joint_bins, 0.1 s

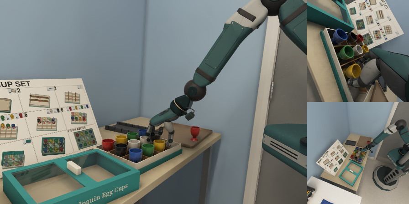R joints -60 35 116 -9 -16, 329 474 62, 16 -5 -98, 30 96 0, 34, tips 15 12 124, 14 80 125, 7 44 66. Torso joints 618. Base. Camera -521 615 354, 98 -13 -16, -12 -99 6

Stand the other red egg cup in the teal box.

128 128 128 128 128 94 128 128 128 128 128 128 128 129 129 128 128 128 128
